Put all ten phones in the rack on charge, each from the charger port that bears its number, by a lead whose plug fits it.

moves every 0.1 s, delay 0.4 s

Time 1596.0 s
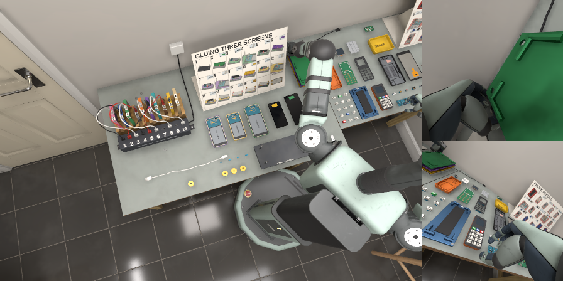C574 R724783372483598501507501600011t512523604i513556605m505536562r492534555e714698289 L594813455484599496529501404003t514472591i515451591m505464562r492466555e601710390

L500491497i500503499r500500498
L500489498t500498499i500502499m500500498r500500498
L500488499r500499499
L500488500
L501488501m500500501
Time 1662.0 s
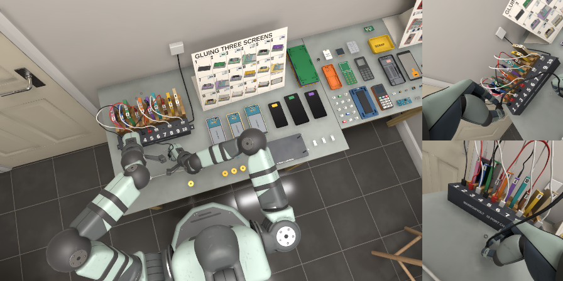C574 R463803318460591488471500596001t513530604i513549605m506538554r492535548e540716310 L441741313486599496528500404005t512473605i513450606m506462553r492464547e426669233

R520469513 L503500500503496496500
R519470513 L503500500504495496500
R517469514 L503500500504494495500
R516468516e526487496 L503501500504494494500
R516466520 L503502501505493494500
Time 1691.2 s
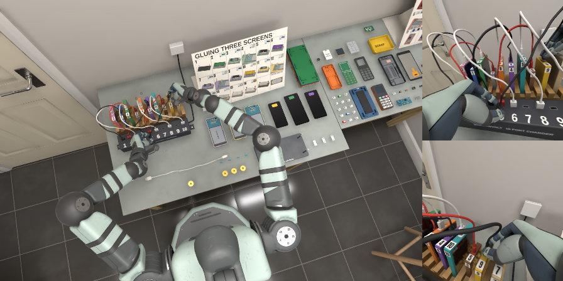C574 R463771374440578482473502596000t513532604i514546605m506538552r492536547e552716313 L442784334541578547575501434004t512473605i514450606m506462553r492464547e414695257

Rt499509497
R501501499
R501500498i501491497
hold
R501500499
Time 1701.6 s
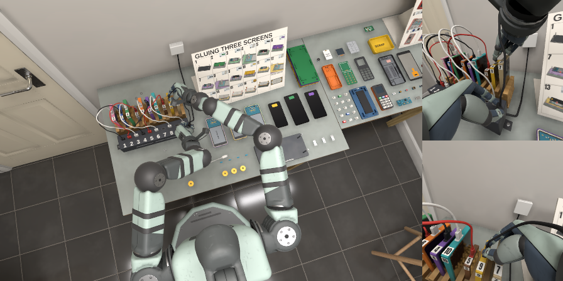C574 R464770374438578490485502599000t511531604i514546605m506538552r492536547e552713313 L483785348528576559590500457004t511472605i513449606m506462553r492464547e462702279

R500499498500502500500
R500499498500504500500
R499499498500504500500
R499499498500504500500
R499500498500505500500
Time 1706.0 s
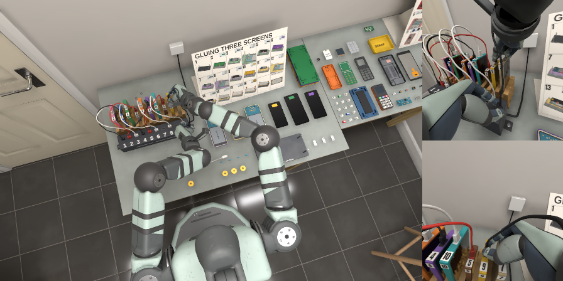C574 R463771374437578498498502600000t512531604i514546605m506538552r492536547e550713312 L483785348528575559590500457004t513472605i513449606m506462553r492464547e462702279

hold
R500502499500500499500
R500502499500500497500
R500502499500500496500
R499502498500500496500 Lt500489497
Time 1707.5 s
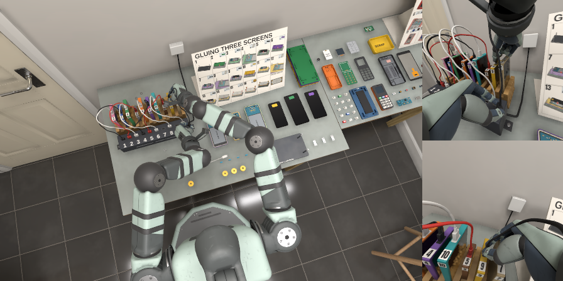C574 R463771374447585498499502600000t512531604i514546605m506538552r492536547e543711310 L483785348528575559590500457004t512472605i513449606m506462553r492464547e462702279

R500502499500500496500
R500502499500499495500
hold
R500502499500500498500
hold
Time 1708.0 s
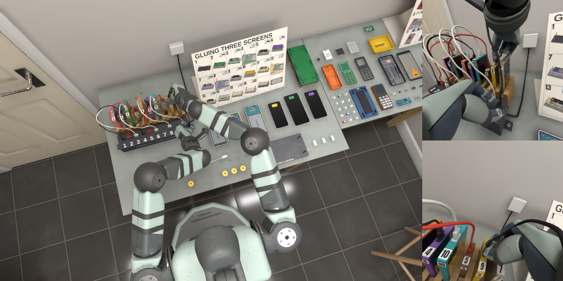C574 R463771374452588498499502600000t512531604i514546605m506538552r492536547e540710309 L483785348528575559590500457004t512472605i513449606m506462553r492464547e462702279

hold
hold
hold
Rt500516494i502484493
R501503498t501519493i503482491
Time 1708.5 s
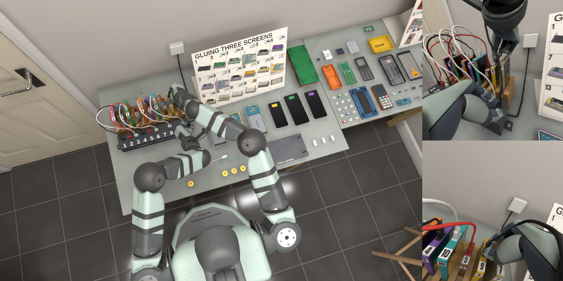C574 R463771374455589497499502600000t512531604i514546605m506538552r492536547e538710308 L483785348528575559590500457004t512472605i513449606m506462553r492464547e462702279

Ri501482491
R500503499t502519492
Rt504520492
R500505499
hold
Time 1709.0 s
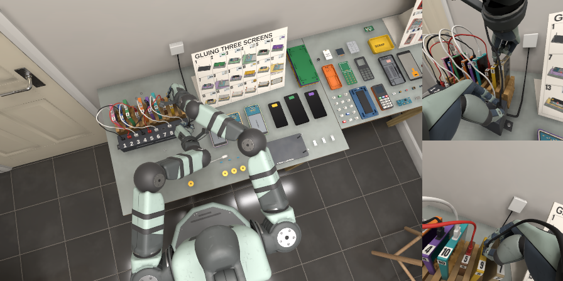C574 R463771374455589498499502600000t509531604i516544605m506538552r492536547e538710309 L483785348528575559590500457004t512472605i513449606m506462553r492464547e462702279

Rt506520492i503484492
hold
hold
hold
hold
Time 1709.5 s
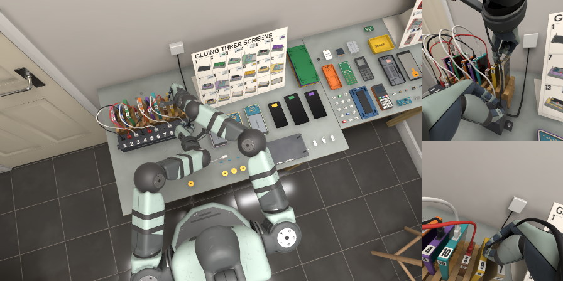C574 R463771374455589498499502600000t508531604i514544604m506538552r492536547e538710309 L483785347528575559590500457004t512472605i513449606m506462553r492464547e462702279

R501505499
Rt507521492i503485493
hold
hold
hold
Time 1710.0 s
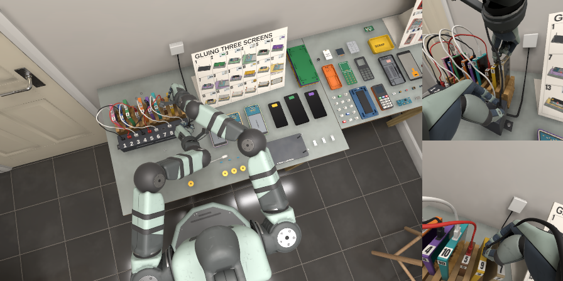C574 R463771374455589498499502600000t509531604i514544604m506538552r492536547e538710309 L483785348528575559590500457004t512472605i513449606m506462553r492464547e462702279

hold
Rt507525489i504482491
R500506499
hold
R500506499t506525489
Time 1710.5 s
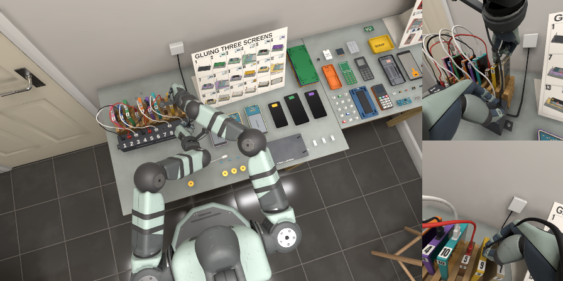C574 R463772374455589498499502600000t510530605i514544604m506538552r492536547e538710309 L483785348528575559590500457004t512472605i513449606m506462553r492464547e462702279

R500507499
hold
hold
R501507498
R501508498
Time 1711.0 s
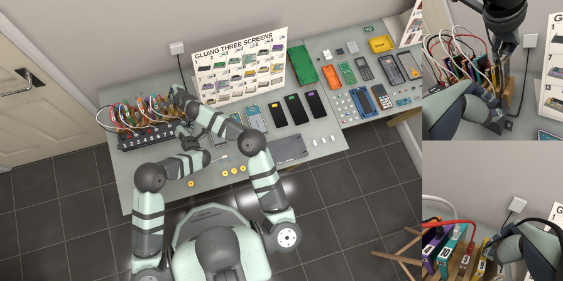C574 R463772374454589498499502600000t511530605i514544604m506538552r492536547e538711309 L483785347528575559590501457004t512472605i513449606m506462553r492464547e462702279

hold
hold
R500507498
hold
hold
hold
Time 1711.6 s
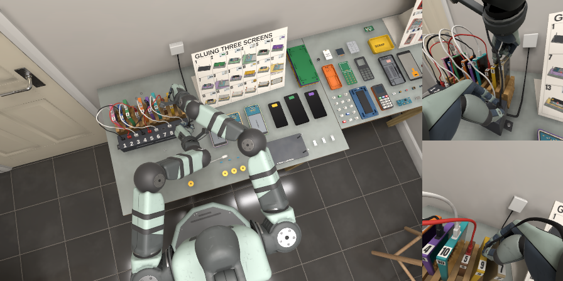C574 R463772374454589498499502600000t511530605i514544604m506538552r492536547e538711309 L483785348528575559590500457004t512472605i513449606m506462553r492464547e462702279

R501508499
hold
hold
R500507498
R500508498
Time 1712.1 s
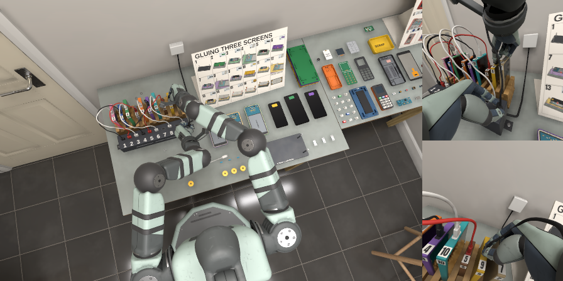C574 R463772374454589498499502600000t512530605i514544604m506538552r492536547e538711309 L483785348528575559590500457004t512472605i513449606m506462553r492464547e462702279

hold
hold
R500501499
R500501498t502519492i503485493
R499501498t501507498i501495498
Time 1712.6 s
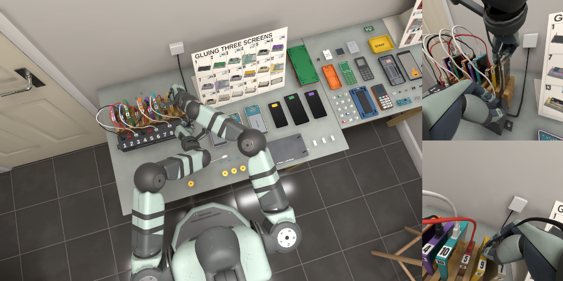C574 R463773374454589498499502600000t512531605i514544605m506538552r492536547e538711309 L483785348528575559590500457004t512472605i513449606m506462553r492464547e462702279

R500500498t501500500i500500499
Rt501499500i500500499
Ri500500499
R500500498t500499500i500501500 Lt500489497
Rt500497500i500502501
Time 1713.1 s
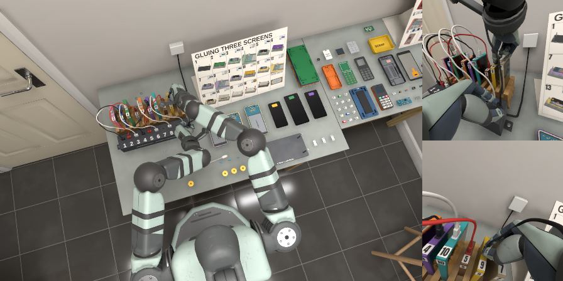C574 R463773374455589497499502600000t512530604i514545605m506538552r492536547e538711309 L483785348528576559590500457004t512472605i513449606m506462553r492464547e462702279

Rt500494500i499507501m500499502r500499502
Ri499508501m500500504r500498505
Ri499506500m499499507r500498505
Rt500499500r500499505
Rm500501503r500499504
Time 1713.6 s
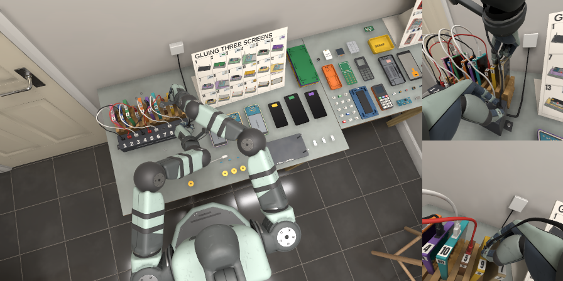C574 R463773374455589497499502600004t512527605i514549605m506538553r492536547e538711309 L483785348528576559590500457004t511472605i513449606m506462553r492464547e462702279

Rm500500502
Rm500500502r500500502
Rm500499503
Rm500500502
hold
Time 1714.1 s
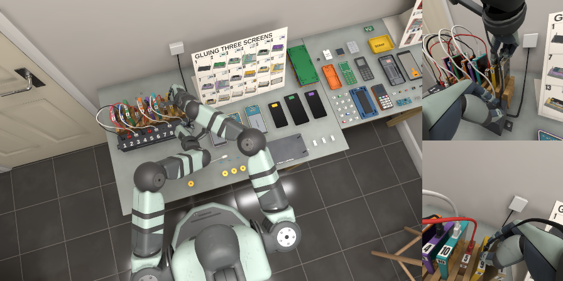C574 R463773374455589497499502600011t512523605i513556605m505537560r492534554e538711309 L483785348528575559590500457004t511472605i513449606m506462553r492464547e462702279

hold
R503494498
R506488498 Lt502489497
R511480499501498499500
R515475500501496499500
R519472500501493498500
R522472501501490498500
R525479502502488497500
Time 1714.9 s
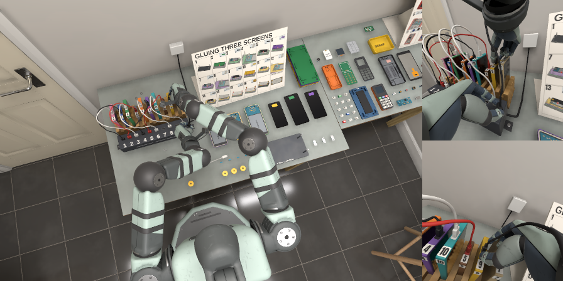C574 R465770374455589497498502600011t512523605i513556605m505537562r492534555e541708309 L483785348528575559590500457004t511472605i513449606m506462553r492464547e462702279

R528485502503487497500
R531486501503486497500 Lt501488496i501513495
R534487498502486497500t501501499 Lt501486495i502515494
R533495496501486496500t501500500 Lt502489496i502511496
R531497496502486496500
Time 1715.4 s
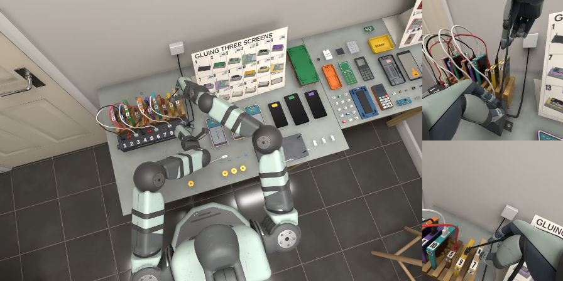C574 R475760375460591493482500598011t512523605i513556605m505537562r492534555e553700308 L483785348528575559590500457004t512472605i514449606m506462553r492464547e462702279

R527499493502486496500
R525501490502486496500
R525505486502486496500
R527509484502486497500
R526514483502486497500
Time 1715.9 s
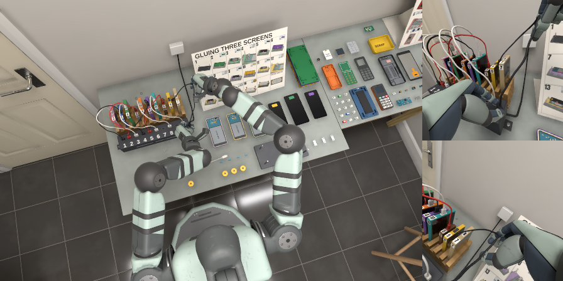C574 R491755375467594489461498592011t513523605i513556605m505537562r492534555e565697308 L483785348528576559590501457004t512473605i513449606m506462553r492464547e462702279

R523518482502487496500e521508499
R517520483502486496500
R511521485502486496500
R506524487502487496500
R503527489502488497500
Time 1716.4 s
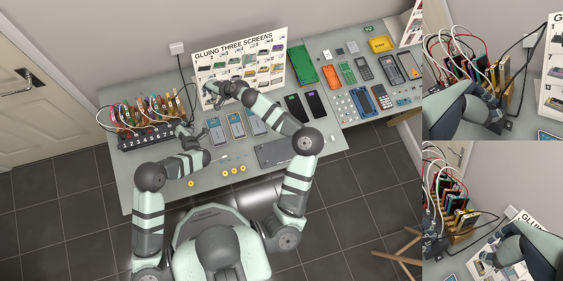C574 R506760367477596485437497578011t513523605i513556605m505537562r492534555e581697305 L483785348528576559590501457004t512473604i513449606m506462553r492464547e462702279

R500530490502488497500
R498529492501490497500
R497525494501492498500
R497519496501494499500
R498510497
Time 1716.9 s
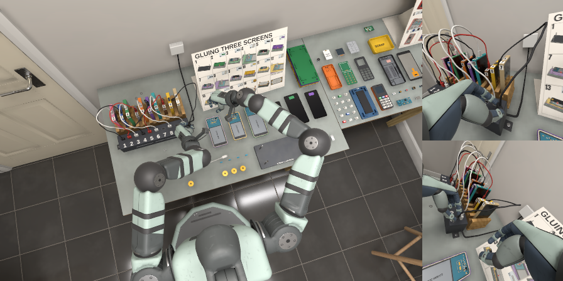C574 R511773361487598485421499561011t513523605i513556605m505537562r492534555e583702307 L483785348528576559590500457004t512473604i513449606m506462553r492464547e462702279

L500499498
hold
hold
hold
hold
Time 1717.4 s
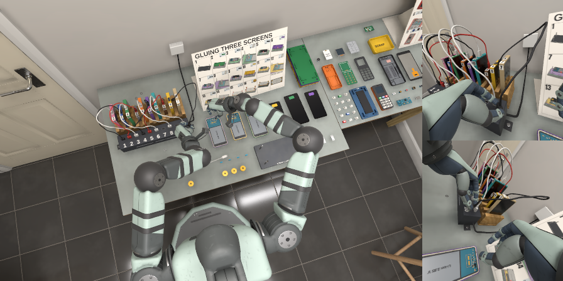C574 R510783359491598485414501552011t513523605i513556605m505537562r492534555e581705309 L483785348528576559590500457004t512473604i513449606m506462553r492464547e462702279

R499499499
hold
hold
R499499499
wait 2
L499498498
L499496498
L499493498
L499491499t501489497
L499490499
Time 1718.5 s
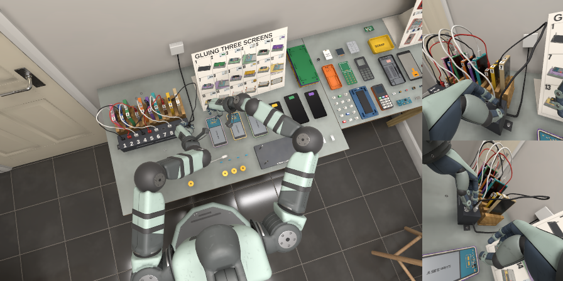C574 R510783360491598485415500552011t513523605i513556605m505537562r492534555e580705309 L483785348528576559590500457004t512473604i513449606m506462553r492464547e462702279

L499489498
L499488498
L498487498
L498488499
L498489499
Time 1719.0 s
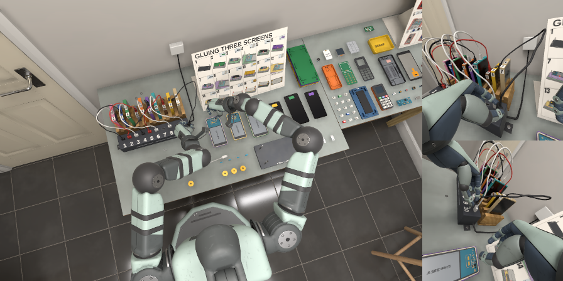C574 R510783359491598485415500552011t513523605i513556605m505537562r492534555e580705309 L483781347528576559590500457004t512473605i513450606m506462553r492464547e461699278

L499490499
L499490498
L499493498
L498495499
L499497499
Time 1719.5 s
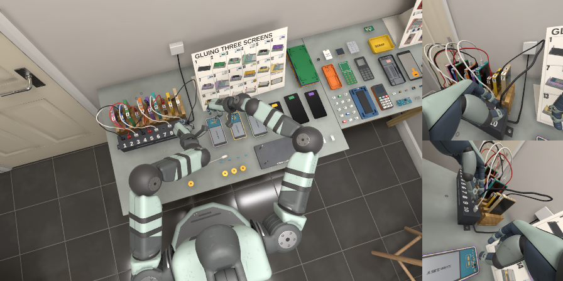C574 R510783359491598485415500552011t513523605i513556605m505537562r492534555e580705309 L483775348528575559590501457004t512473605i513450606m506462553r492464547e460695276

hold
hold
hold
hold
hold
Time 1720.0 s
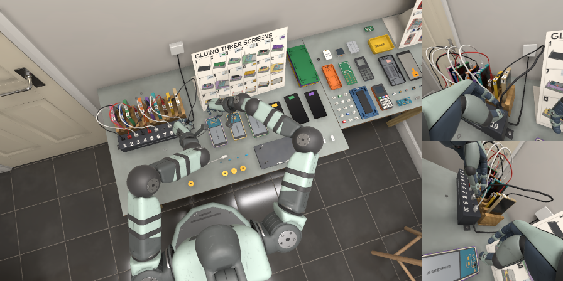C574 R510783360491598485415500552011t513523605i513556605m505537562r492534555e580705309 L483773347528576559590500457004t512473605i513450606m506462553r492464547e459694275

hold
L499497498
L499495498
L500492499
L501491499
L501489499
L501488499
L502487499
L502487499
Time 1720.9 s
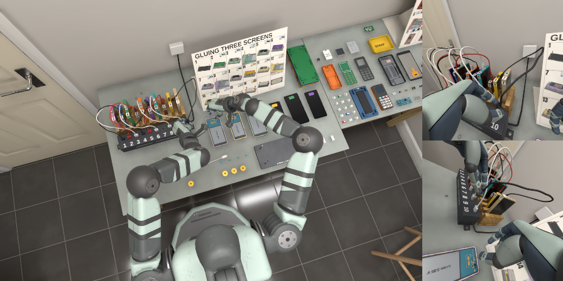C574 R510783359491598485415500552011t513523605i513556605m505537562r492534555e580705309 L483771347528575559590501457004t512473605i513450606m506462553r492464547e459692274

L501487499
L501486499
L501487499
L501487499
L500487499
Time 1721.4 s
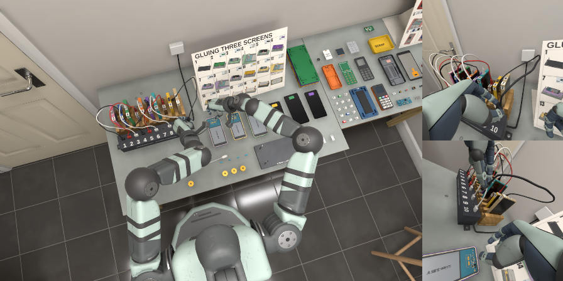C574 R510783359491598485415500552011t513523605i513556605m505537562r492534555e580705309 L484766348528576559590500457004t512473605i513450606m506462553r492464547e459690273

L501488499
L501487499
L501487499
L500488499
L500489500
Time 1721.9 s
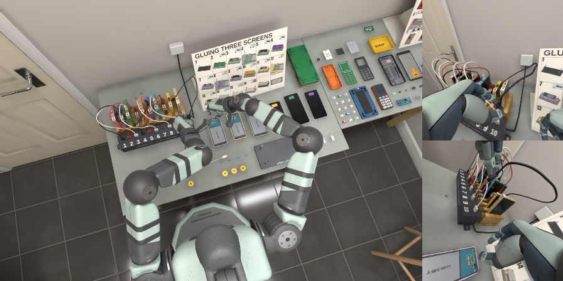C574 R510783359491598485415500552011t513523605i513556605m505537562r492534555e580705309 L484759348528576559590501457004t512473605i513450606m506462553r492464547e459686270

L500491500
L500493499
L500496498
hold
hold
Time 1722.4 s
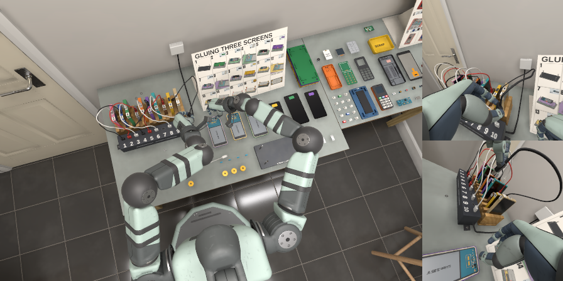C574 R510783359491598485415500552011t513523605i513556605m505537562r492534555e580705309 L485753348528576559590501457004t512473605i513450606m506462553r492464547e459684268

hold
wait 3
L499497499499501500500
L498493499t501489497i501509497
L496488499498502501500
L495485499498503502500t501490497
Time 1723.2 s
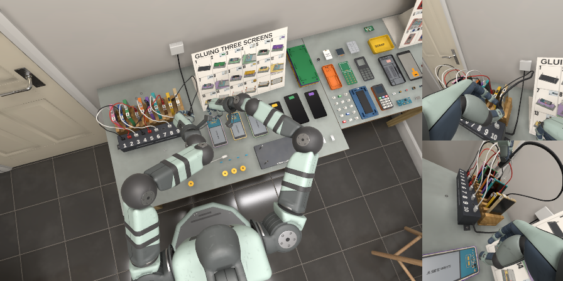C574 R510783359491598485415500552011t513523605i513556605m505537562r492534555e580705309 L485752348528576559590500457004t512473605i513450606m506462553r492464547e459683268

L494482500497504502500
L493482501496504502500
L493481501496503502500
L494481501497503502500
L494481501497504501500
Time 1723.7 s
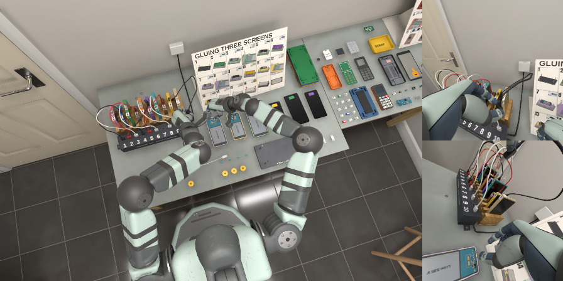C574 R510783359491598485415500552011t513523605i513556605m505537562r492534555e580705309 L484747348529578556589501454004t511473605i513449606m506462553r492464547e457681266

L493481500497504502500
L493481500497504502500
L494481500497504502500
L493481501496504502500
L492482502497505502500
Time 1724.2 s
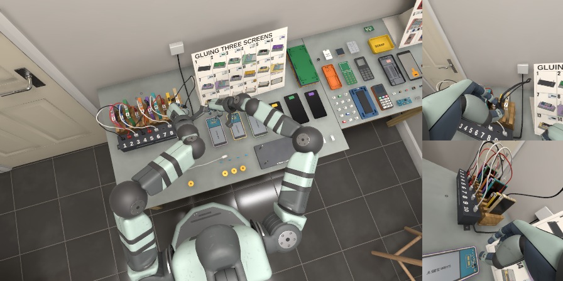C574 R510783360491598485415500552011t513523605i513556605m505537562r492534555e580705309 L481737350529583548585500447004t512473605i513449606m506462553r492464547e454676261

L492481503497505502500
L492481502497504503500
L493481502497504503500
L493482502497504502500
L492483502497504502500
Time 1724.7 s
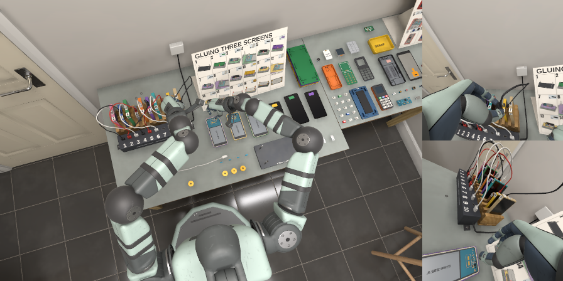C574 R510783360491598485415500552011t513523605i513556605m505537562r492534555e580705309 L477728351530587540580500441004t512473605i513449606m506462553r492464547e453674258

L492485502498504502500
L494488501498503501500
L496491500499502501500
hold
L498498498
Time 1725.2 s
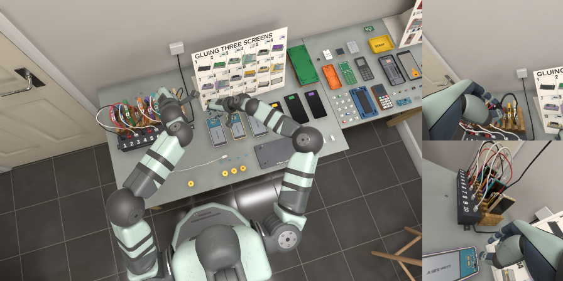C574 R510783359491598485415500552011t513523605i513556605m505537562r492534555e580705309 L474719352528590534576500435004t511473605i513449606m506462553r492464547e454673257

L499499498500500500500
hold
L499500498
hold
hold
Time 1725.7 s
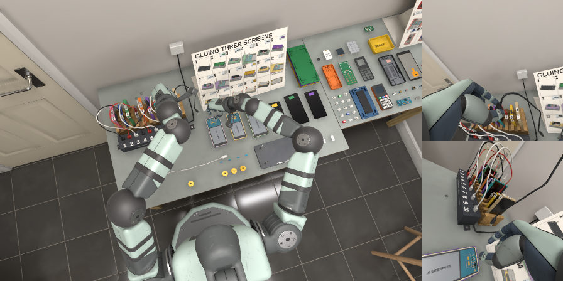C574 R510783359491598485415500552011t513523605i513556605m505537562r492534555e580705309 L473717353528591532575500433004t511473605i513449606m506462553r492464547e455672257

hold
hold
hold
hold
hold
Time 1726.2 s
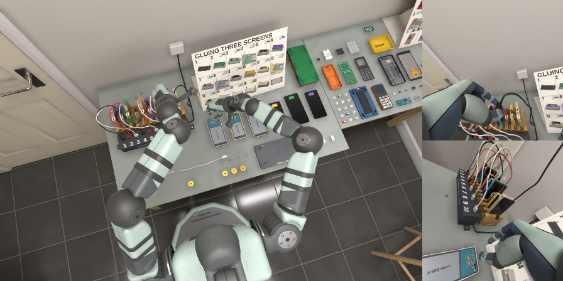C574 R510783359491598485415500552011t513523605i513556605m505537562r492534555e580705309 L473717353528591532575500433004t511473605i513449606m506462553r492464547e455672257

hold
hold
hold
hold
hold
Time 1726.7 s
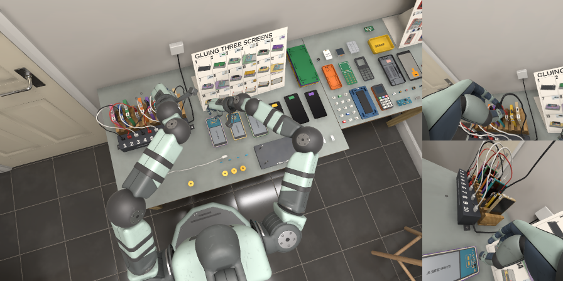C574 R510783359491598485415500552011t513523605i513556605m505537562r492534555e580705309 L473717353528591532575500433004t511473605i513449606m506462553r492464547e455672257

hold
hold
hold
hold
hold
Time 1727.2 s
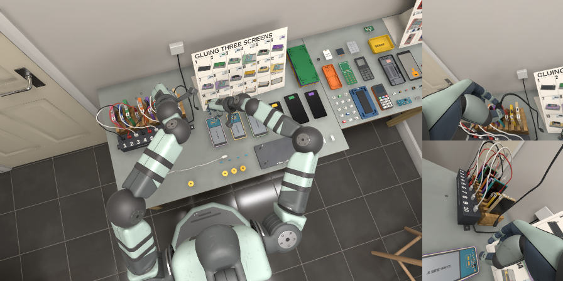C574 R510783359491598485415500552011t513523605i513556605m505537562r492534555e580705309 L473717353528591532575500433004t511473605i513449606m506462553r492464547e455672257

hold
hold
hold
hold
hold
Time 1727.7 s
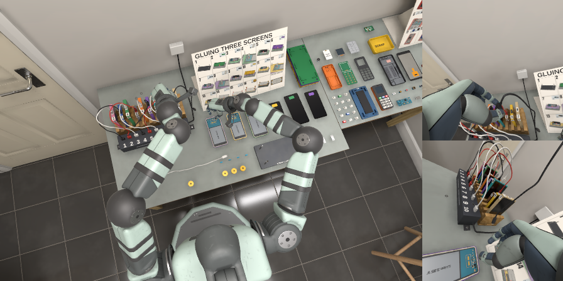C574 R510783359491598485415500552011t513523605i513556605m505537562r492534555e580705309 L473717353528591532575500433004t511473605i513449606m506462553r492464547e455672257

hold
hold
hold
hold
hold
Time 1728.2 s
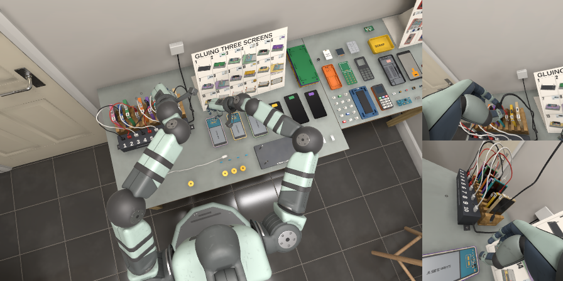C574 R510783359491598485415500552011t513523605i513556605m505537562r492534555e580705309 L473717353528591532575500433004t511473605i513449606m506462553r492464547e455672257

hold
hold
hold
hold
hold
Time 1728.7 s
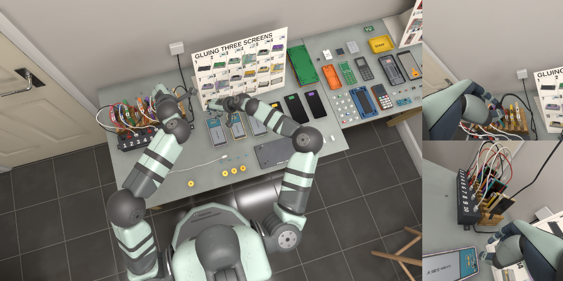C574 R510783359491598485415500552011t513523605i513556605m505537562r492534555e580705309 L473717353528591532575500433004t511473605i513449606m506462553r492464547e455672257

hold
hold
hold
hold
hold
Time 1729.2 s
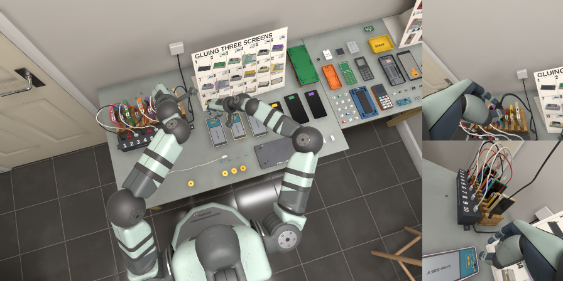C574 R510783359491598485415500552011t513523605i513556605m505537562r492534555e580705309 L473717353528591532575500433004t511473605i513449606m506462553r492464547e455672257

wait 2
R496499500499502499500
R493499501498504499500
R488500502496506499500
R485502504495507498500
R483502506494509498500
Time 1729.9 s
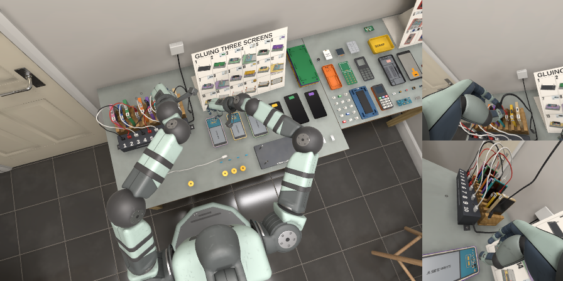C574 R510783360492598484415501553011t513523605i513556605m505537562r492534555e580705309 L473717353528591532575500433004t511473605i513449606m506462553r492464547e455672257

R482501507494510498500t500499500i500501500
R482501507494511498500
R482501507493511497500
R483502506493511497500
R482502506494510498500i500501500
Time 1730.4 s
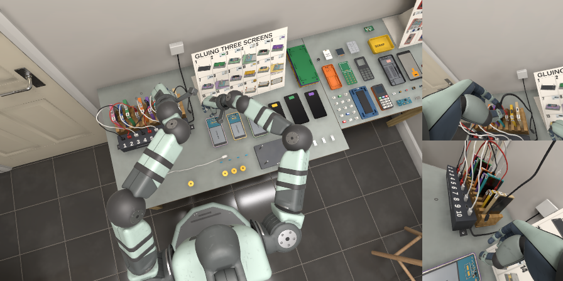C574 R503784362492597477422508562011t513523605i513556605m505537562r492534555e573706311 L473717353528591532575500433004t511473605i513449606m506462553r492464547e455672257

R484502506494509498500
R485502506495509498500
R488502503496507499500
R492501501497505499500
R496500500
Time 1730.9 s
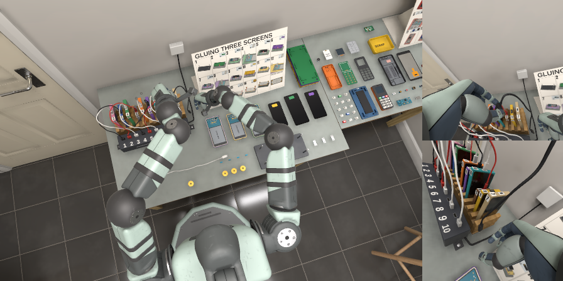C574 R494785366491594467436519574013t513522605i513557605m505537563r492534555e560709312 L473717353528591532575500433004t511473605i513449606m506462553r492464547e455672256

hold
hold
hold
hold
hold
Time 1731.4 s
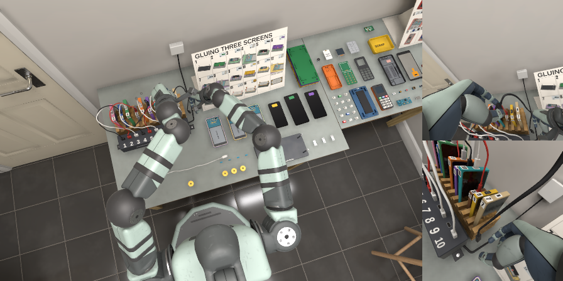C574 R489786368489592463443525578013t513522605i513558605m505537563r492534555e551713312 L473717353528591532575500433004t511473605i513449606m506462553r492464547e455672256

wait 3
R501499498
hold
R501499499
hold
hold
R499499497501502501500
R499499496503503501500
R498499496504505502500
